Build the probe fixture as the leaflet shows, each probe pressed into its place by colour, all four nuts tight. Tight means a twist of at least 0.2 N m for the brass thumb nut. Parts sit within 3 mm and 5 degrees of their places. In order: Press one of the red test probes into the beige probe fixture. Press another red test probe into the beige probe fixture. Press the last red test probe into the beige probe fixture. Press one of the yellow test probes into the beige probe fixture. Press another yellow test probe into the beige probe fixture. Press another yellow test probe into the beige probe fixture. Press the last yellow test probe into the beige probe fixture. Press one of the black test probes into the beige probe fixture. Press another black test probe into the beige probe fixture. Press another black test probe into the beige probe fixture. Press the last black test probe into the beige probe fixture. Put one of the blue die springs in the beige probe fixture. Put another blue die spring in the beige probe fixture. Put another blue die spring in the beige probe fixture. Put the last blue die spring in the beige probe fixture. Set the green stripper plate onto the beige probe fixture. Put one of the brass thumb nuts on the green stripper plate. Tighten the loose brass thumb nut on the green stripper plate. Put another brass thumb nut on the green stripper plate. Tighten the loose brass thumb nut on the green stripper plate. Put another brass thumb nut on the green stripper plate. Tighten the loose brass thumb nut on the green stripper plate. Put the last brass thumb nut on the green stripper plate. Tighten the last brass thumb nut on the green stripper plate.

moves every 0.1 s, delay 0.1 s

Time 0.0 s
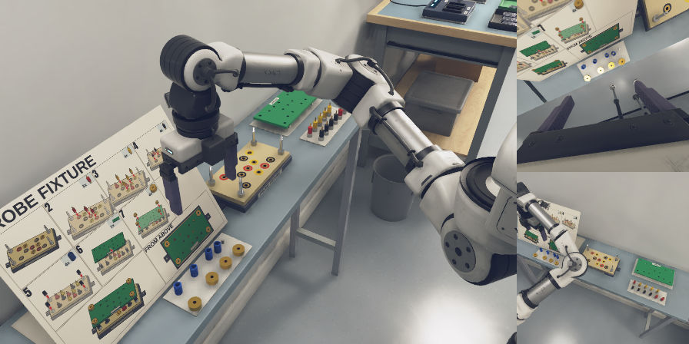C538 R478625394500600500568500574110e546600443

hold
B501499500
B502496502
B504491503
B506485505
B508480506
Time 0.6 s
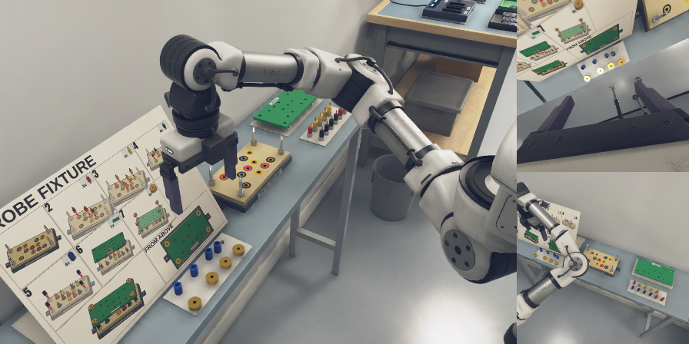C538 R478625395500600500567500574110e547600445

B510476508
B512473510
B514469511
B515465512
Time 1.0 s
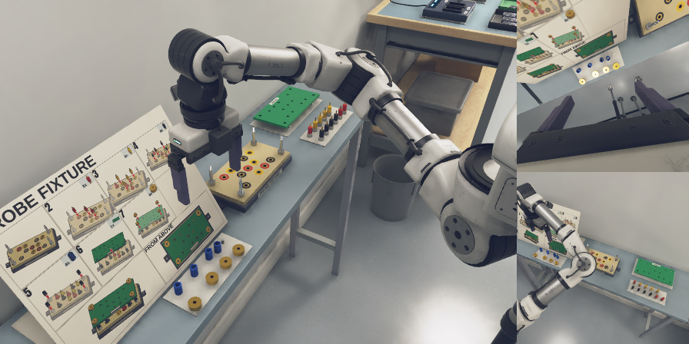C538 R480625402500600500565500576110e547600454

B517462513
B518459515
B519457515
B519456516
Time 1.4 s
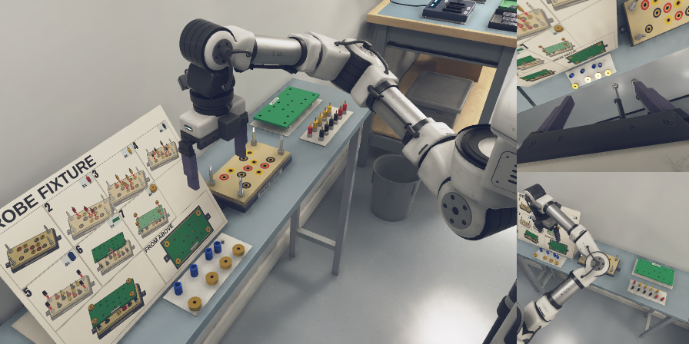C538 R483625413500600500562500578110e548600468

B520455516
B521454516
B521454516
B520455516
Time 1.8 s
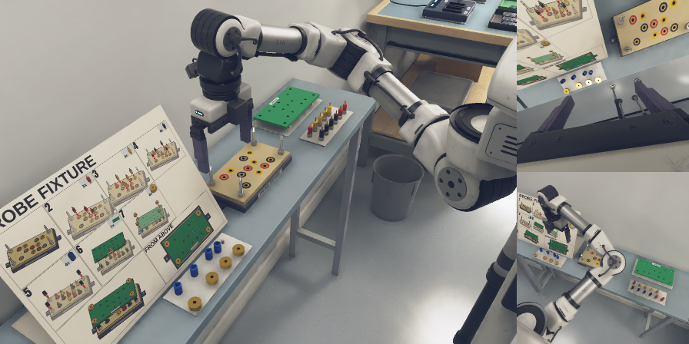C538 R485625425500600500559500581110e548600483

B519456516
B519457515
B518458514
B517461513
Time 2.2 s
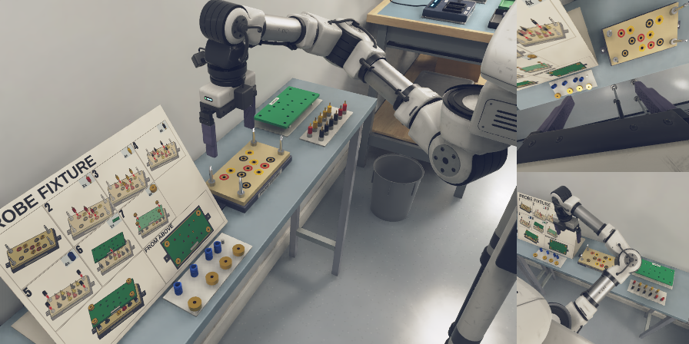C538 R487625437500600500555500583110e547600498

B516464513
B515468512
B513471510
B511475508
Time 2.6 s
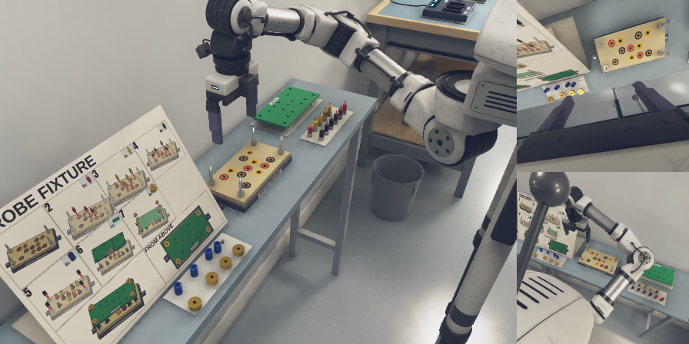C538 R488625447500600500552500585110e546600509

B509479507
B507484506
B504489504
B502494502
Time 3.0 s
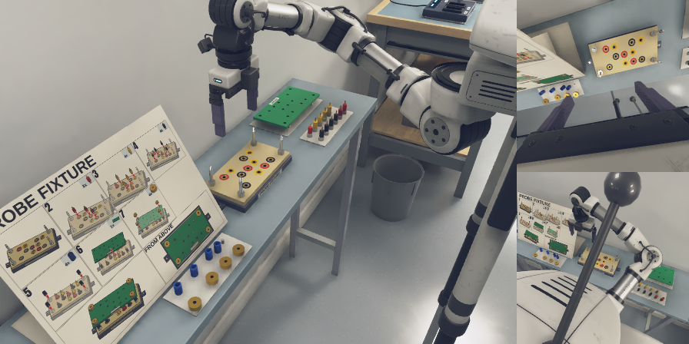C538 R489625453500600500550500586110e545600515

hold
hold
hold
hold
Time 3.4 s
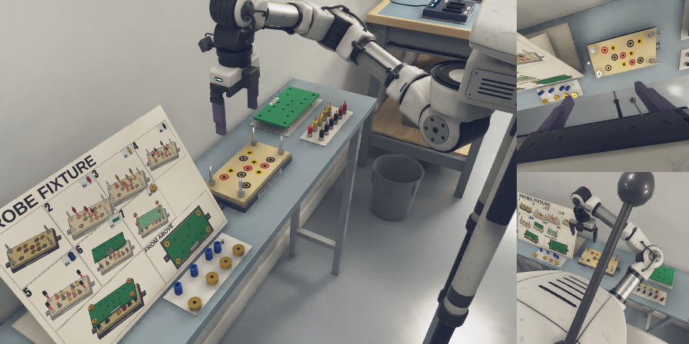C538 R489625453500600500550500586110e545600516

hold
R501503502500500500460e504498502
R503507505500500500460e509495505
R506513511500500500460e517494510
R509518515500500500460e523492513
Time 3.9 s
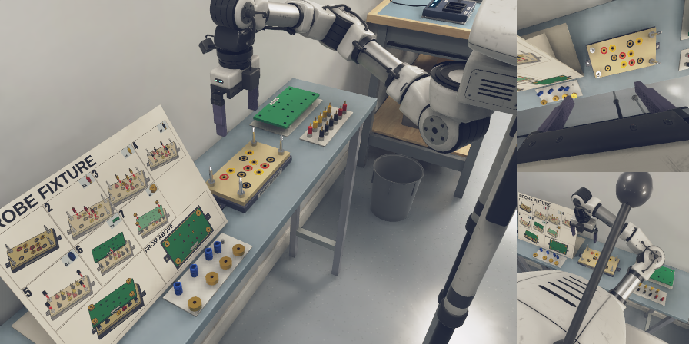C538 R489627455500600500550500586099e549598518

R511525520500500500468e527496516
R513529522
R515531525
R515530525
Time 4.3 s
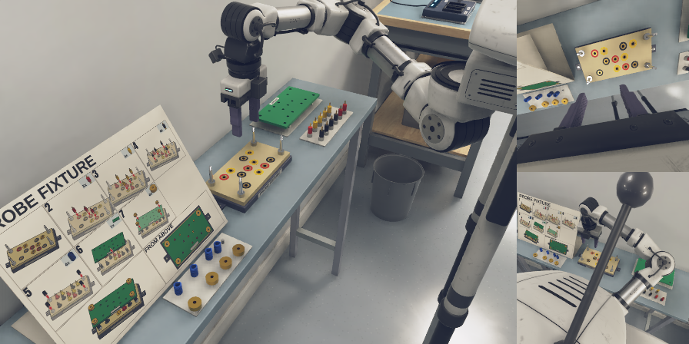C538 R494638463500600500550500586060e559600525

R514526523
R511520518
R507514512
R504510507
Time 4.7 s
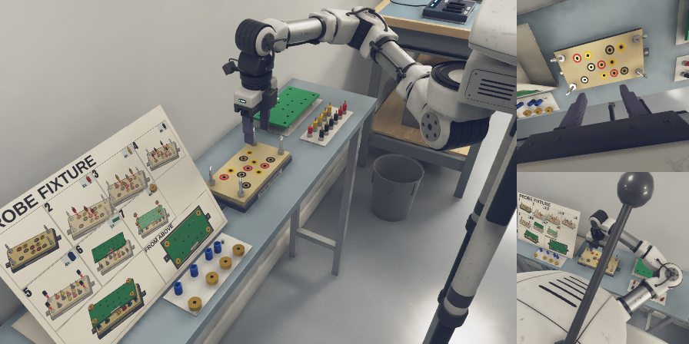C538 R499647472500600500550500586060e567606530

R503505503
hold
hold
hold
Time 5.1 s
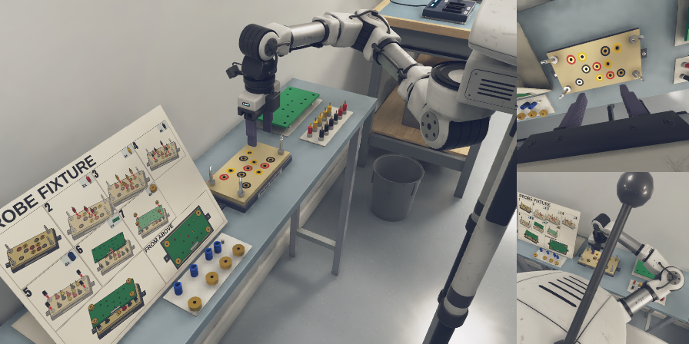C538 R500649473500600500550500586060e568607530

R502500504500500500464
R505501508
R511501514e518499506
R516501520e529491507
R522500530e540487508
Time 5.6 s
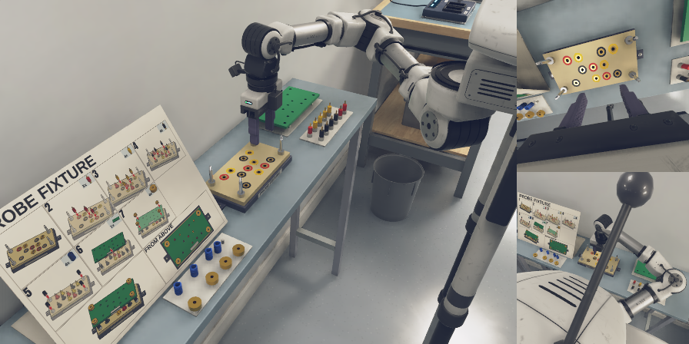C538 R503650477500600500550500586049e575606533

R525499537
R528499540
R531501540
R532502541
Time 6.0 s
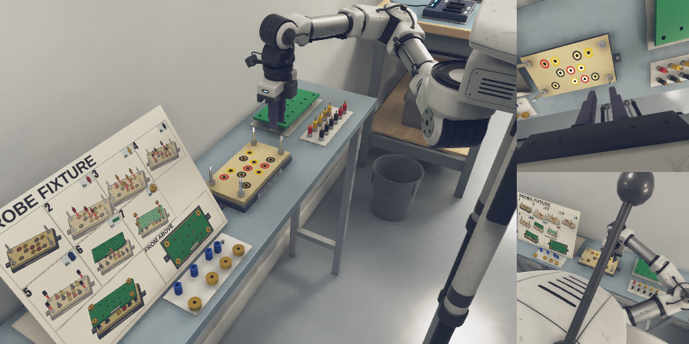C538 R514650492500600500550500587024e594606536

R532503541e551499499
R531504540e550490495
R530506537
R526514533
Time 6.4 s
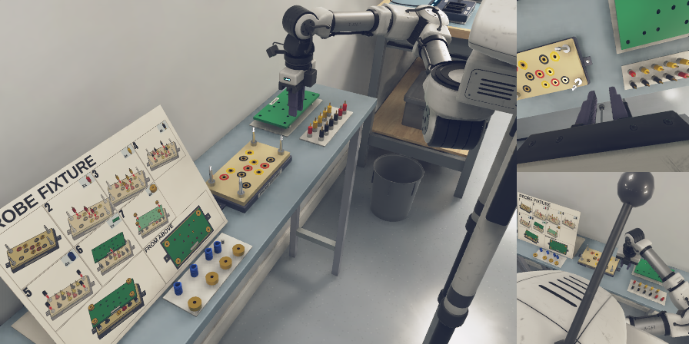C538 R527651508499600500550500586024e614606535

R522522528
R515526520
R511526513
R506521507
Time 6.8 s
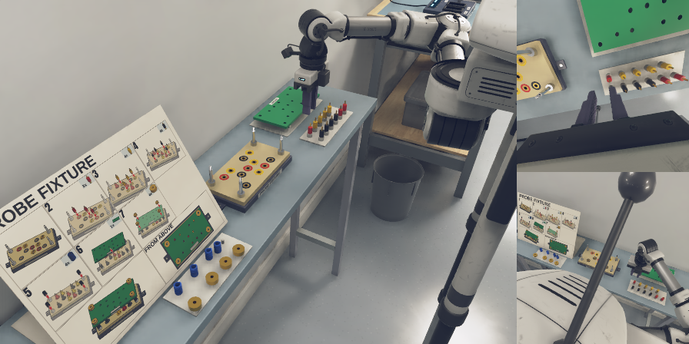C538 R535660518500600500550501587024e624613534

R504515505
R501508503
hold
R500500500
